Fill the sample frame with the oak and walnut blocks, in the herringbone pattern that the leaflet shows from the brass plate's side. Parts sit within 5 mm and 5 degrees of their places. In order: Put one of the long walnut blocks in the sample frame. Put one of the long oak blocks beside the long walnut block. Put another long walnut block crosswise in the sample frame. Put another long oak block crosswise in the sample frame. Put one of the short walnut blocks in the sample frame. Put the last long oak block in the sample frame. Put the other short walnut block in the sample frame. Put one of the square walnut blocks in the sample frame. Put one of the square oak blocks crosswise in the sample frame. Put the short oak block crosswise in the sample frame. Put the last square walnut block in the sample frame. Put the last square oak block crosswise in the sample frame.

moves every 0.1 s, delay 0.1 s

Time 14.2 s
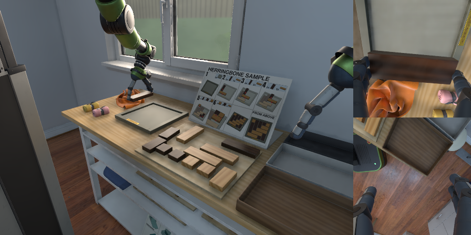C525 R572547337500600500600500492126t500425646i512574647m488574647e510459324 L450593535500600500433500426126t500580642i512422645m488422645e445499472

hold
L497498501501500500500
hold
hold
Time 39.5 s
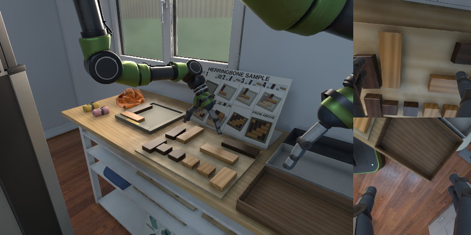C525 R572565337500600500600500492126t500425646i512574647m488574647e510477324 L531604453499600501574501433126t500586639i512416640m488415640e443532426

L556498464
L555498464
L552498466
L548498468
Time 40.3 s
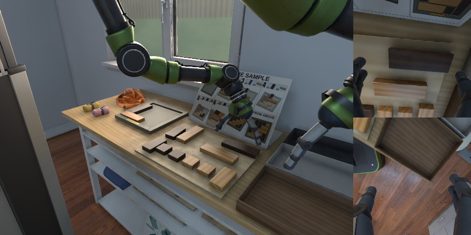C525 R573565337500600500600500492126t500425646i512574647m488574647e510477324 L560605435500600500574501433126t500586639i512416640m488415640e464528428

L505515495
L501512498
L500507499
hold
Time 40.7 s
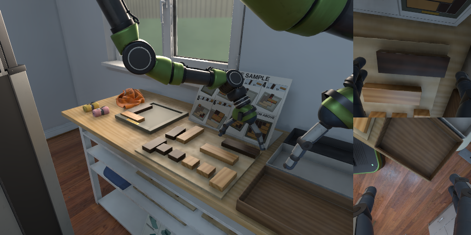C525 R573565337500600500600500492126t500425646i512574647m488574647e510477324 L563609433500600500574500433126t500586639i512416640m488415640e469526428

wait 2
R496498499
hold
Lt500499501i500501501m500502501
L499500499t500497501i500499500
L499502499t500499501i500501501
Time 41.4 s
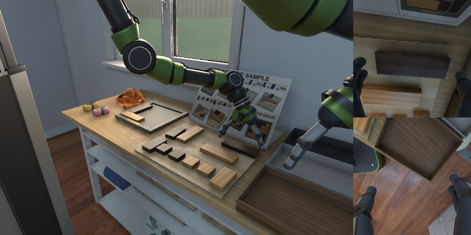C525 R573565337500600500600500492126t500425646i512574647m488574647e510477324 L563610433500600500574500433126t500585639i512416640m488416640e469526428

L500505499t500496502m500502501
L500507499t500492504i500506503m500506503
L500508500t500499500i500501500m500500501
L499508500t500504498i500499500m500498500
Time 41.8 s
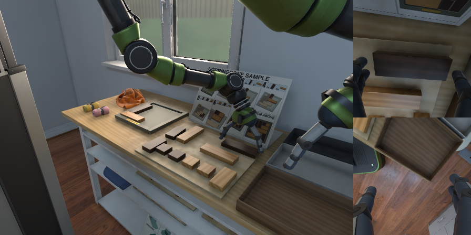C525 R573565337500600500600500492126t500425646i512574647m488574647e510477324 L563612433500600500574500433126t500579642i512419642m488419642e470525429

L499507500
L499506499i500499500
hold
hold
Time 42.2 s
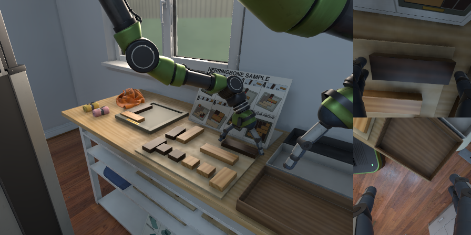C525 R573565337500600500600500492126t500425646i512574647m488574647e510478324 L563614433500600500574500433126t500584640i512416641m488416641e471525429

hold
hold
Lt500496503i500505503m500507504
Lt500495503i500506503m500508504
Lt500495503i500505503m500508504
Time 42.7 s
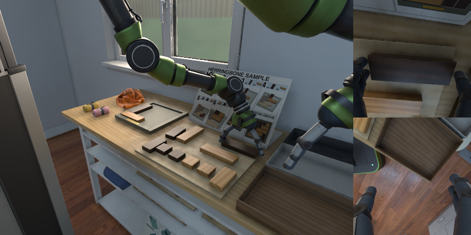C525 R573565337500600500600500492126t500425646i512574647m488574647e510478324 L563615433500600500574500433126t500583641i512419642m488419643e471525429

Lt500494504i500505503m500502501
Lt500497501i500501500m500503501
Lt500493503i500504502m500507503
Lt500488504i500508503m500511504
Lt500486505i500510504m500513505
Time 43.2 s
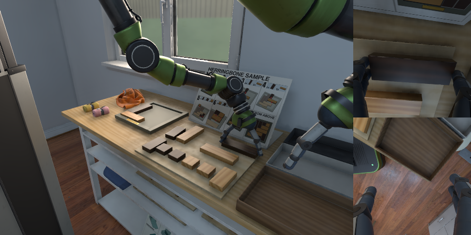C525 R573565337500600500600500492126t500425646i512574647m488574647e510478324 L563614433500600500574500433126t500579643i512422644m488422644e471525429

Lt500486505i500511504m500514505
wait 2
L499498500
L499495500
L499490500
L498484500
L496478501
L493475505
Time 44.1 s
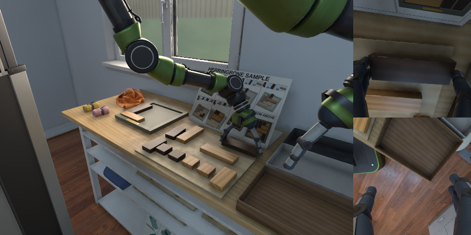C525 R573565337500600500600500492126t500425646i512574647m488574647e510478324 L563612433500600500574500433126t500579643i512422644m488422644e469526429

L485479514500498500500
L477486523500495500500
L469492532500491500500
L463496538500487500500
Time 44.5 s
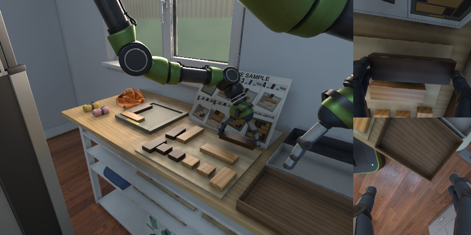C525 R573565337500600500600500492126t500425646i512574647m488574647e510478324 L558606438500600500576500435126t500579643i512422644m488422644e462528429

L458498542500484500500
L456498544500482500500
L455498545500480500500
L456499546501478500500
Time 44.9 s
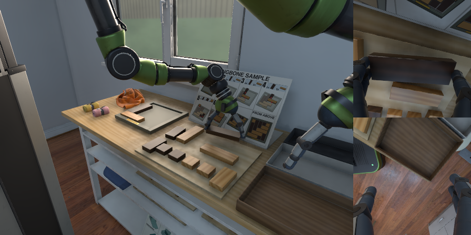C525 R573565337500600500600500492126t500425646i512574647m488574647e510478324 L548605450501600500584499446126t500579643i512422644m488422644e453530429

L456499546501477500500
L456499545501476500500
L457499545501475500500
L457499544500475500500
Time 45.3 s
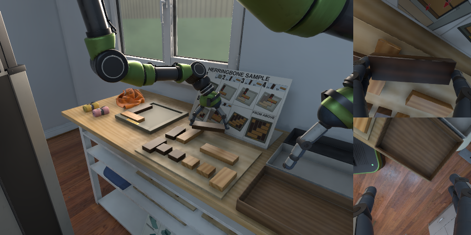C525 R572565337500600500600500492126t500425646i512574647m488574647e510478324 L532605467501600500596499472126t500579643i512422644m488422644e442532426

L457499544500475500500
L457499543501475500500
L457500542501475501500
L458499542501475500500
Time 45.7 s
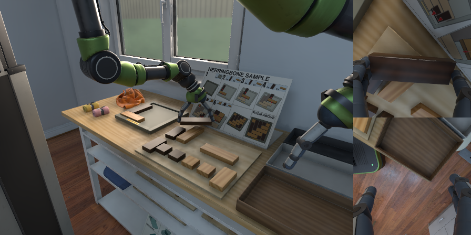C525 R572565337500600500600500492126t500425646i512574647m488574647e510478324 L519605481501600500600499499126t500579643i512422644m488422645e437533424

L458499543501475500500
L457499543501475500500
L457499544501475501500
L456499545501475501500
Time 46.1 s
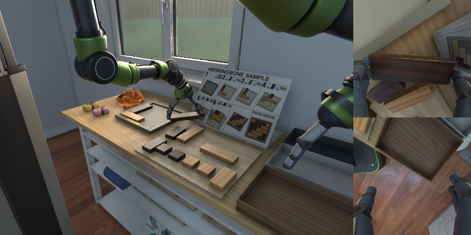C525 R572565337500600500600500492126t500425646i512574647m488574647e510478324 L508605493502600500597498523126t500579643i512422644m488422645e436533423

L456499545501475500500
L455498545500476500500
L455498544500477500500
L456498544501479501500
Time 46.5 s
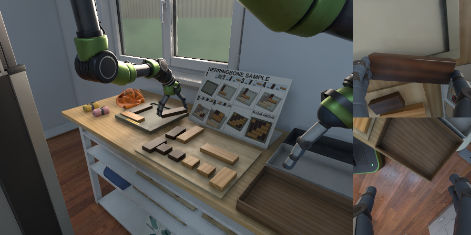C525 R572565337500600500600500492126t500425646i512574647m488574647e510478324 L494605508501600500587498549126t500579643i512422644m488422645e436533425

L456498544501481501500
L457498543501483501500
L459498540501486500500
L463498536501489500500
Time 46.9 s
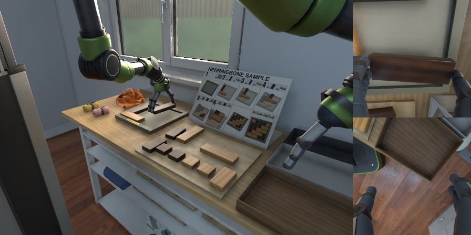C525 R572565337500600500600500492126t500425646i512574647m488574647e510478324 L481605522501600501575499566126t500579643i512422644m488422645e437532430

L468498531
L473500527
L479502521
L485506514
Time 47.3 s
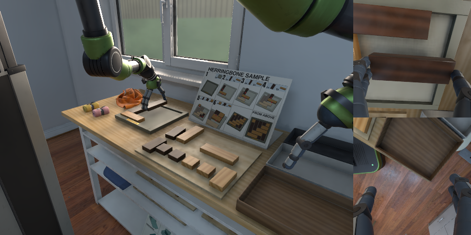C525 R572565337500600500600500492126t500425646i512574647m488574647e510478324 L470605533501600501568498573126t500579643i512422644m488423645e438531437

L490507508
L495506504
L498503501
hold
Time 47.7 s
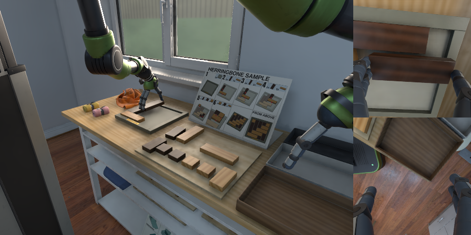C525 R572565337500600500600500492126t500425646i512574647m488574647e510478324 L467608537501600501568498573126t500579643i512422644m488423645e438531441

Li500509503m500514505
hold
hold
L499501499t500486504i500511504m500511502
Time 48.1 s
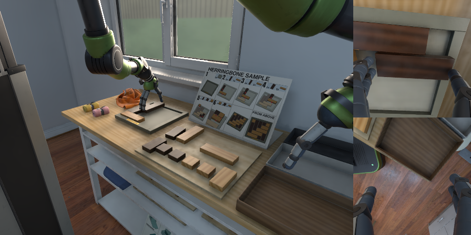C525 R572565337500600500600500492126t500425646i512574647m488574647e510478324 L467608538501600502568498573120t500569647i512430647m488433649e438530441

L498503499t500489502
L498505499499500500500t500490501i500508502m500506500
L497508498t500492501
L497509497498500500500t500492501i500504500m500503500
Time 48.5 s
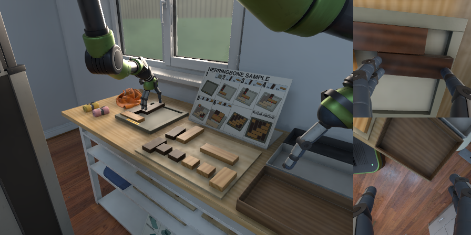C525 R572565337500600500600500492126t500425646i512574647m488574647e510478324 L467608538502600503568497573104t500562648i512439650m488443650e438530442

Lt500491501i500503500m500503500
L499499500500500500500i500503500
Lt500490501m500502500
Li500502499m500502499
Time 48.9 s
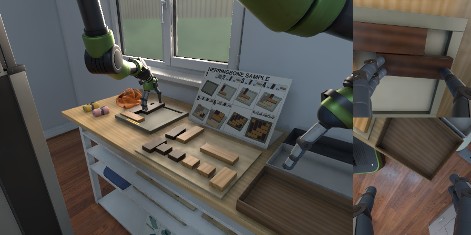C525 R572565337500600500600500492126t500425646i512574647m488574647e510478324 L467608538503600504568495573100t500561648i512443650m488445650e438530441

Lt500493500i500503499m500503499
Lt500494500i500503499m500503499
L499500498499500501500t500493499i500504499m500504499
Lt500493499i500504499m500505499
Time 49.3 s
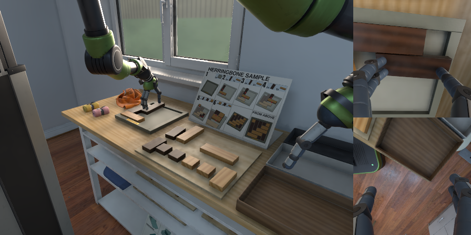C525 R572565337500600500600500492126t500425646i512574647m488574647e510478324 L467608538503600504568495573087t500552648i512447649m488449649e438531441

L499500499t500493499i500505499m500505499
Lt500491498i500507499m500507499
Lt500490498i500509499m500509499
Lt500488498i500511499m500511499
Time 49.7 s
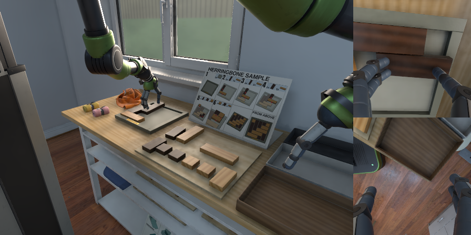C525 R572565337500600500600500492126t500425646i512574647m488574647e510478324 L467608538502600503568496573074t500545647i512453648m488455648e438531441

Lt500487498i500513498m500513498
Lt500487498i500513498m500513498
Lt500488498i500512498m500513498
Lt500497501i500504501m500504501
